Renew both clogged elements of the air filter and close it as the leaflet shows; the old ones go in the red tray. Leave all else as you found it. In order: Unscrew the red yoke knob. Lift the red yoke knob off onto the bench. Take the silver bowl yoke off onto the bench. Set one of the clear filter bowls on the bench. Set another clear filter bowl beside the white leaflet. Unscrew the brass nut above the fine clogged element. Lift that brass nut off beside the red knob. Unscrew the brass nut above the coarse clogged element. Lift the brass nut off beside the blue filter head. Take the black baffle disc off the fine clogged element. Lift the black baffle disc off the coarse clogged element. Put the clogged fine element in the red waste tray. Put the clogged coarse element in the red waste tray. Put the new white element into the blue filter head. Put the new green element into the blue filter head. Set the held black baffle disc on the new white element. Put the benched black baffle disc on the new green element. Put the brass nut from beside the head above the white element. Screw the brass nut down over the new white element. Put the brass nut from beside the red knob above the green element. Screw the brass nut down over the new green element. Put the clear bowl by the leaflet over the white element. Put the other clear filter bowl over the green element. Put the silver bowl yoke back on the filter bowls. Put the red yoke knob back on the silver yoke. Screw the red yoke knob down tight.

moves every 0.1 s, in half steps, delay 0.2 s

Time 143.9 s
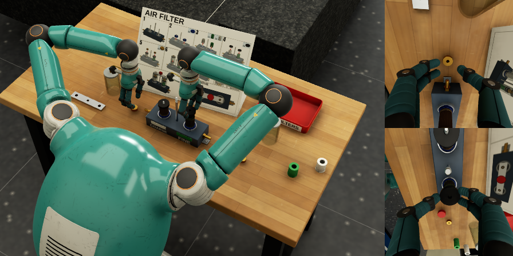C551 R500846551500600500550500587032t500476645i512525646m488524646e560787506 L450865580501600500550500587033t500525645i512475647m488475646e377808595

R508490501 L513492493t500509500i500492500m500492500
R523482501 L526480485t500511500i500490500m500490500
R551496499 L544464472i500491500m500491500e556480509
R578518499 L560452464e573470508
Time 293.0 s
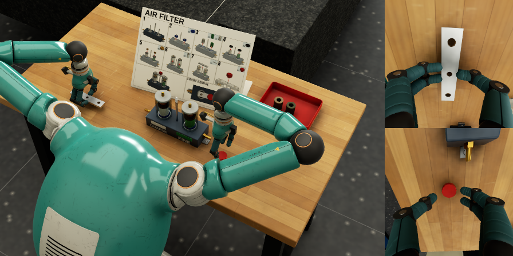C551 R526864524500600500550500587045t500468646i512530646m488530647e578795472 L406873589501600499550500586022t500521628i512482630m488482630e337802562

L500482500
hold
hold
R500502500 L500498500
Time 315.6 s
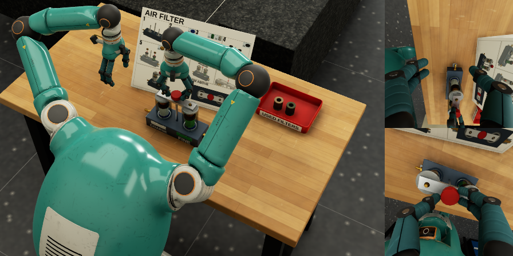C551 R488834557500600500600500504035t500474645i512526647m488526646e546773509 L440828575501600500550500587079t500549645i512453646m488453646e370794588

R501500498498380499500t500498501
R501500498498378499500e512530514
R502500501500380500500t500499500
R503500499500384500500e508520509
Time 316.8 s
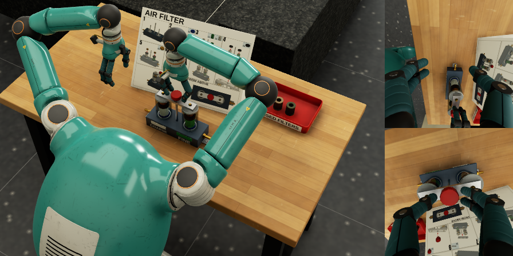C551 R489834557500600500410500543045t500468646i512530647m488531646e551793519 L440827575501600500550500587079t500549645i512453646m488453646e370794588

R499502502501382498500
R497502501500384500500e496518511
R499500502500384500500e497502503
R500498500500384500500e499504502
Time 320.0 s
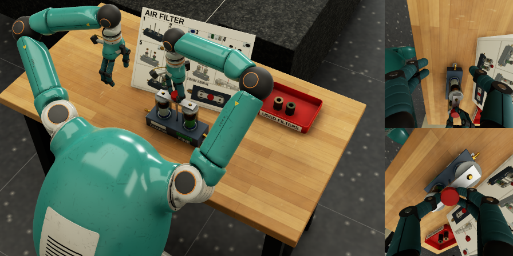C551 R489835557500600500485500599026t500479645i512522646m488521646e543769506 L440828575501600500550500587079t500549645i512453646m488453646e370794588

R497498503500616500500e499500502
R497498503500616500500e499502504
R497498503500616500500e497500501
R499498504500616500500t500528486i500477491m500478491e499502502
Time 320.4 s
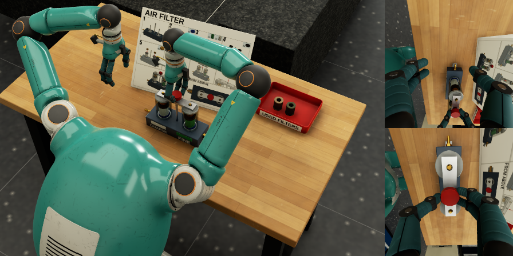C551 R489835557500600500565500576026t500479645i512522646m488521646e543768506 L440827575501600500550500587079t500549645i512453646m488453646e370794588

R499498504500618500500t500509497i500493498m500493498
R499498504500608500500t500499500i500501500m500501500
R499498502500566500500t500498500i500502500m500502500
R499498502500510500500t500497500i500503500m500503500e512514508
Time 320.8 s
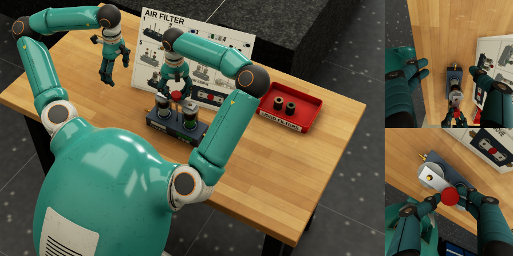C551 R489835557500600500600500500027t500478645i512523647m488522646e541767505 L440827575501600500550500587079t500549645i512453646m488453646e370794588

R500500500500448500500t500496500i500504500m500503500e528540524
R503502499500402500500t500493500i500507500m500507500
R503500499500382500500i500505500
R501498498500380500500i500503500m500504500
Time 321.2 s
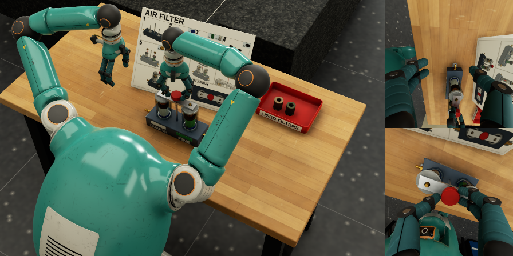C551 R488834557500600500600500508035t500474645i512527647m488526647e545772509 L440828575501600500550500587079t500549645i512453646m488453646e370794588

R501500498500380500500t500498500m500501500e514530515
R501502498500380500500
R500500500500380500500
R502500501500378500500e510530516
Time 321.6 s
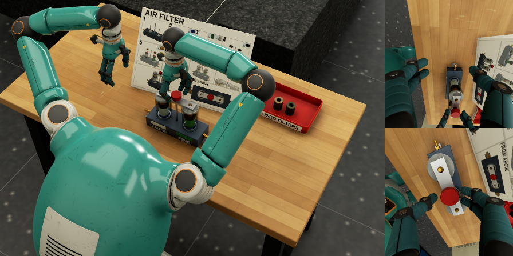C551 R489834557500600500557500582045t500469645i512531647m488531647e549780512 L440828575501600500550500587079t500549645i512453646m488453646e370794588

R502502501500378500500
R500502500500378500500
R499502502500380500500e503528516
R501500503500380500500
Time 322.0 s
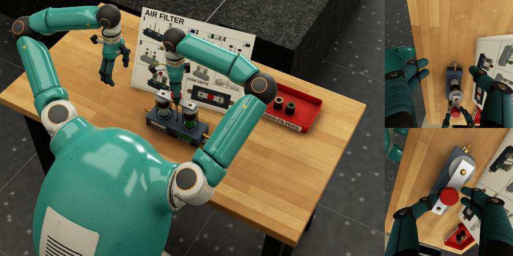C551 R489834557500600500471500596045t500469645i512531647m488531647e551787516 L440827575501600500550500587079t500549645i512453646m488453646e370794588

R502500501501380498500
R500500500500378500500e502528515
R499500502500378500500
R499500502500380500500
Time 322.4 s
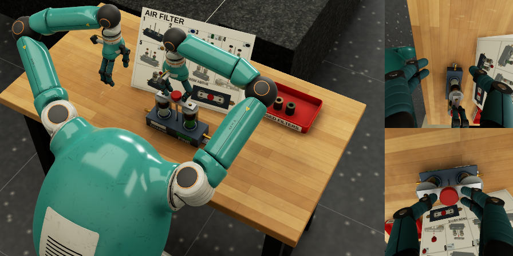C551 R489834557500600501407500537045t500469645i512531647m488531647e551793519 L440828575501600500550500587079t500549645i512453646m488453646e370794588

R499502502501380498500e498526514
R499500502501380498500e498512508
R500500500500382500500e500500500
R500500500500382500500e500500500
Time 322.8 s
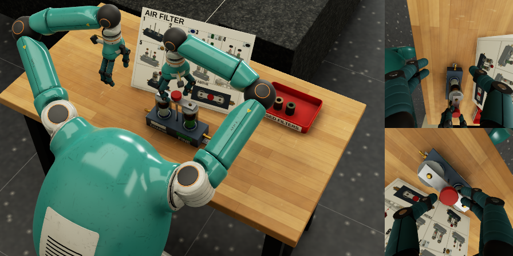C551 R489835558500600500413500451045t500469645i512531647m488531647e551798522 L440828575501600500550500587079t500549645i512453646m488453646e370794588

R500500500500382500500e498496499
R497500501500380500500t500504500i500495500m500496500e496494501
R497500501500380500500t500512500i500487500m500488500
R498500499500388500500m500488500e497516510
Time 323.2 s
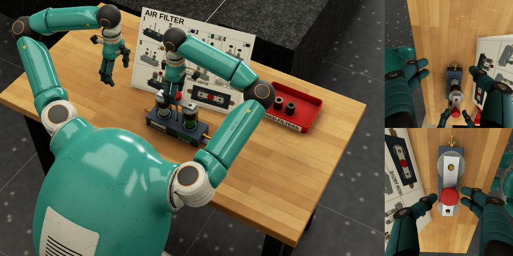C551 R489834558500600500482500402045t500469645i512531647m488531647e551797522 L440828575501600500550500587079t500549645i512453646m488453646e370794588

R500500500500430500500t500502500i500498500m500499500
R502500501500482500500t500509496i500491496m500493497e502490494
R502500501500546500500t500524488i500479491m500482492
R502500501500594500500t500536479i500469486m500471487
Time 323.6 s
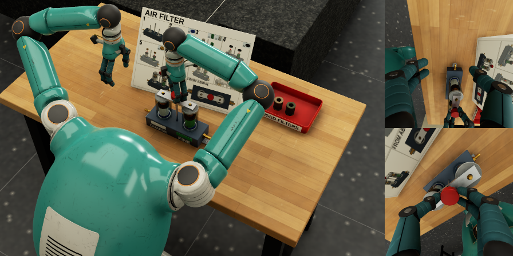C551 R489834558500600500544500410031t500476646i512524648m488524647e551799522 L440827575501600500550500587079t500549645i512453646m488453646e370794588

R500498500500616500500t500535480e501468484
R501498498500620500500t500532483i500472488m500474489
R501498498500622500500t500535480i500469486m500471487
R501498498500622500500e499468483
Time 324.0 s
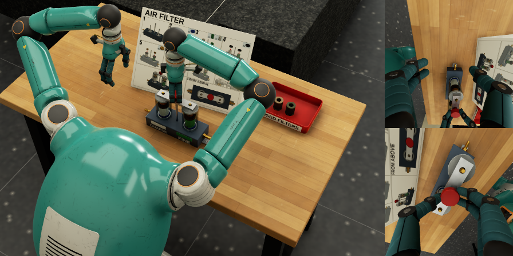C551 R489835558500600500478499402026t500479644i512522646m488522646e551793519 L440828575501600500550500587079t500549645i512453646m488453646e370794588

R499498497500622500500
R499498497501620498500m500471488
R499498497500620500500e493468483
R499496497500620500500
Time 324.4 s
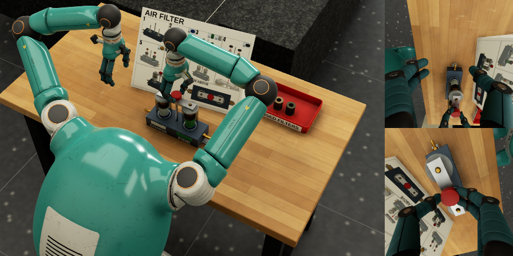C551 R490835558500600500410500456026t500479644i512522646m488521645e551787516 L440827575501600500550500587079t500549645i512453646m488453646e370794588

R497496497500622500500e491466482
R497498497500622500500
R496498499500622500500e487464481
R496496499500620500500
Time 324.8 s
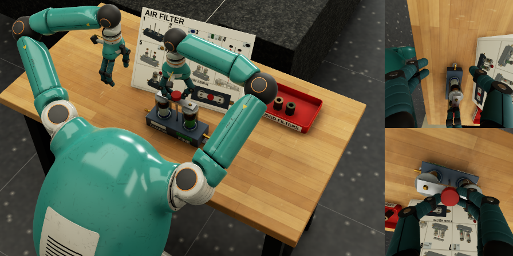C551 R490835557500600500410500543026t500479644i512522646m488521646e549780512 L440827575501600500550500587079t500549645i512453646m488453646e370794588

R496496499501620498500
R496496499500622500500e480466483
R496496501500622500500
R497496501500620500500e476466484
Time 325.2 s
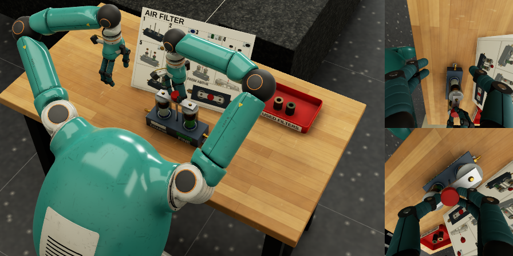C551 R489835557500600500477500597026t500479644i512522646m488521646e546773509 L440828575501600500550500587079t500549645i512453646m488453646e370794588

R497496503500618500500e483474488
R497496503500616500500e492492498
R499496504500616500500t500532483i500472488m500474489
R499496504500616500500t500529486i500475490m500476491e497498501
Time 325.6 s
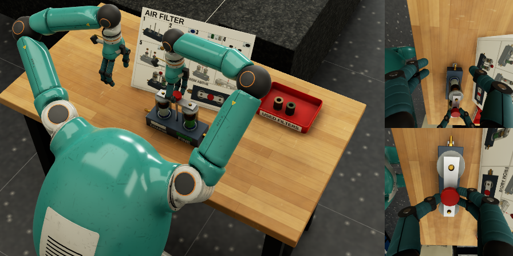C551 R489835557500600500560500580026t500479644i512522646m488521646e543769506 L440827575501600500550500587079t500549645i512453646m488453646e370794588

R499496504500616500500t500513495i500489497m500490497e505506506
R501496503500614500500t500499500i500501500m500501500
R501498503500582500500t500498500i500502500m500502500
R499498502500536500500t500498500i500503500m500503500
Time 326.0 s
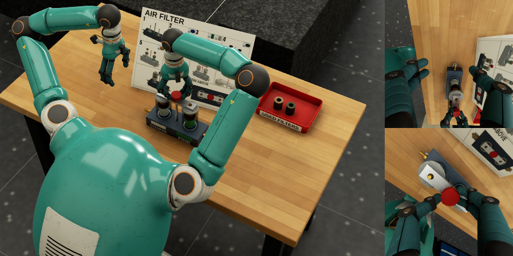C551 R489835557500600500600500507027t500478644i512522646m488522646e542768506 L440827575501600500550500587079t500549645i512453646m488453646e370794588

Rt500497500i500504500m500503500
Rt500494500i500506500m500505500
Rt500494501m500505500
hold
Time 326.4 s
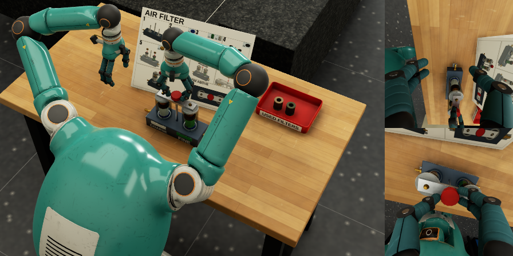C551 R489834558500600500598500481034t500474644i512526646m488526646e542767506 L440828575501600500550500587079t500549645i512453646m488453646e370794588

R500500500500488500500e509512505
R499502497500446500500t500499500e531548527
R501502498500404500500t500499500
R504500501500384500500
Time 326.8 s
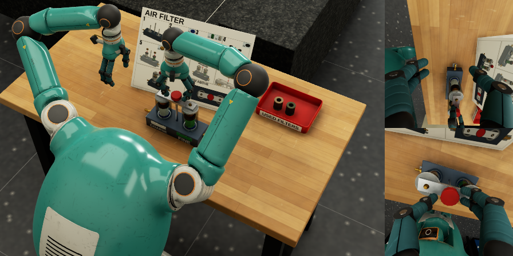C551 R488834558500600500599500489044t500470645i512530647m488530646e544771508 L440828575501600500550500587079t500549645i512453646m488453646e370794588

R503500499500380500500
R499500497500380500500
R501500498500380500500t500505500i500495500m500495500
R502500501500380500500t500512500i500488500m500488500e508528513
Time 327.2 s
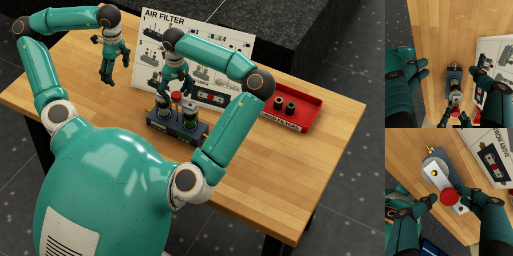C551 R489835557500600500574500567044t500469645i512530647m488530646e549780513 L440828575501600500550500587079t500549645i512453646m488453646e370794588

R502500501500392500500i500488500
R500498500500434500500t500502500i500499500m500499500
R500500500498488499500t500511495i500493497m500493497
R500500500498548499500t500526488i500481492m500482493
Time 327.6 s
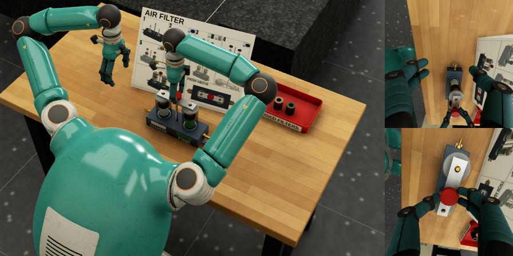C551 R489834557500600501502499600029t500476646i512522647m488522647e551786515 L440828575501600500550500587079t500549645i512453646m488453646e370794588

R498500499500586500500t500537478i500471486m500472487e493474487
R497498501502584501500t500535480i500472488
R499498502500568500500t500536479i500470487m500471487
R499498502500560500500t500536480
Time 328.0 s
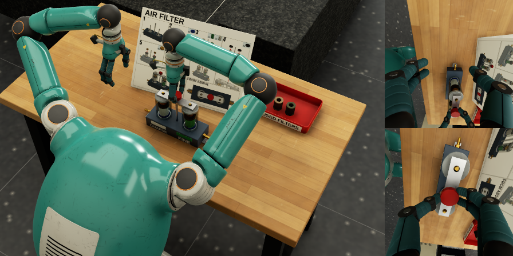C551 R489835557500600500544500590026t500479644i512521646m488522645e549782514 L440827575501600500550500587079t500549645i512453646m488453646e370794588

R497498501500558500500
R497498501500558500500
R499498502499552502500e493482489
R499498502500532500500
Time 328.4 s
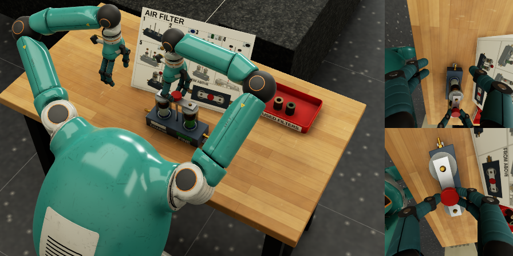C551 R489835557501600500574500567026t500479644i512521646m488522645e548780513 L440828575501600500550500587079t500549645i512453646m488453646e370794588

R500498500500514500500
hold
hold
hold
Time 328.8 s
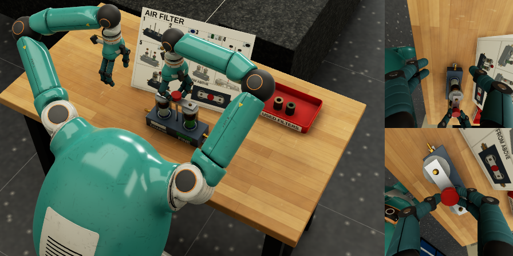C551 R489835557500600500585500552026t500479644i512521646m488522645e548778512 L440827575501600500550500587079t500549645i512453646m488453646e370794588

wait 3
R500496500t500526488i500479492m500479492
Rt500508497i500494498m500493498
Rt500499500i500501500m500501500
Rt500498500i500502500m500502500
Rt500497500i500503500m500503500
Rt500496500i500505500m500504500
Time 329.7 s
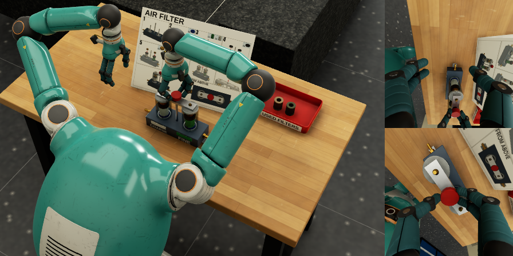C551 R489834557500600500585500552030t500476644i512523646m488524646e548778512 L440828575501600500550500587079t500549645i512453646m488453646e370794588

Rt500494500i500507500m500505500
Rt500495501
hold
Rt500498501
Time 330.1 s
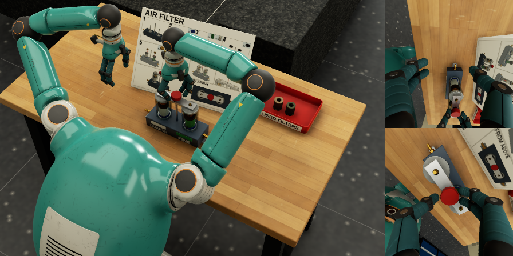C551 R489834557500600500586500551041t500471645i512529646m488529646e548778511 L440828575501600500550500587079t500549645i512453646m488453646e370794588

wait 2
R499498502m500501501
R499484502i500500501
R503466499t500495500i500505501m500506501
R512448487t500486500i500513500m500514500
R529444476500496500500t500483500i500516500m500516500
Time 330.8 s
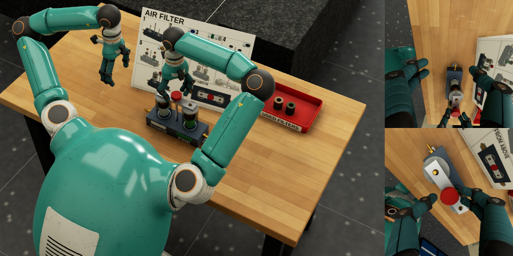C551 R489832557500600500586500551045t500469646i512531646m488531647e547777511 L440828575501600500550500587079t500549645i512453646m488453646e370794588

R552462456500488500500
R569488440500478500500
R580506433500474500500e567518427
R580512433500472500500e565522422
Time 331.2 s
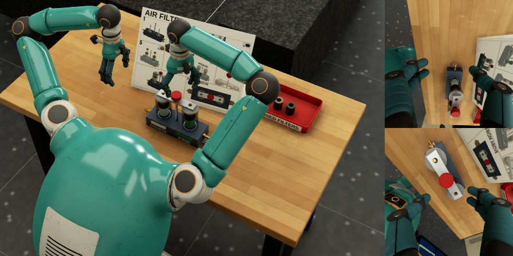C551 R497823550500600500582500557076t500452646i512546647m488546647e556776501 L440828575501600500550500587079t500549645i512453646m488453646e370794588

R582512432498470499500e561530419
R582512432498470499500e554534414
R579510435498470499500e546534414
R567506441498470499500e535530421
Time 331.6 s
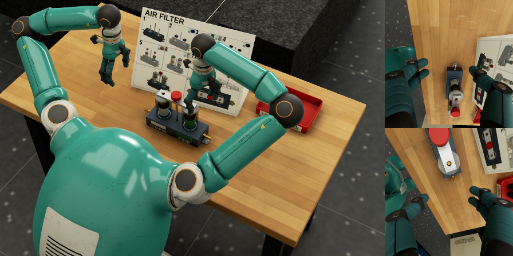C551 R515825536500600500568500573079t500451646i512547647m488547647e570782483 L440828575501600500550500587079t500549645i512453646m488453646e370794588

R549504457498474499500e523522440
R532504472498480499500
R514502488
hold
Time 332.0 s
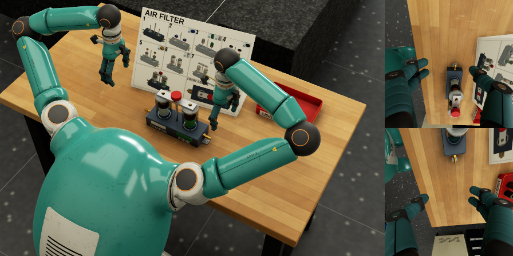C551 R528826525500600500552500585079t500451646i512547647m488547647e575787470 L440827575501600500550500587079t500549645i512453646m488453646e370794588

hold
hold
hold
hold
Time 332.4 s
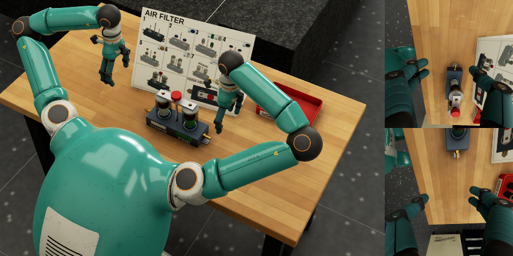C551 R529827524500600500550500587079t500451646i512547647m488547647e575788469 L440828575501600500550500587079t500549645i512453646m488453646e370794588

R502502501
hold
R500500500
hold
hold
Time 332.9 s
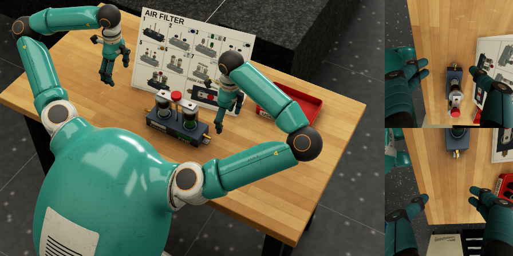C551 R529827524500600500550500586079t500451646i512547647m488547647e575788469 L440828575501600500550500587079t500549645i512453646m488453646e370794588

hold
hold
hold
hold
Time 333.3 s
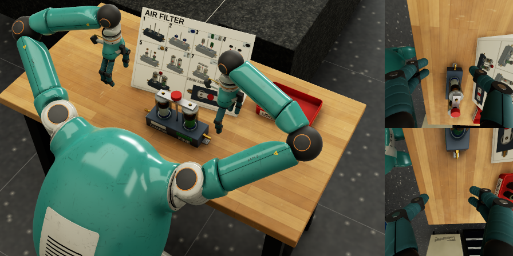C551 R529827524500600500550500586079t500451646i512547647m488547647e575788469 L440828575501600500550500587079t500549645i512453646m488453646e370794588

hold
hold
hold
hold
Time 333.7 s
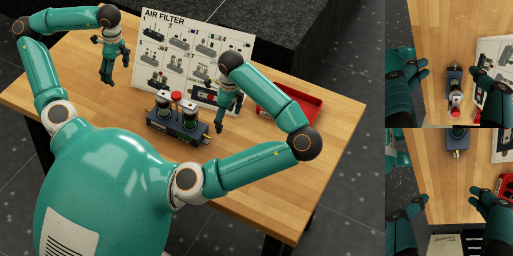C551 R529827524500600500550500586079t500451646i512547647m488547647e575788469 L440828575501600500550500587079t500549645i512453646m488453646e370794588

done
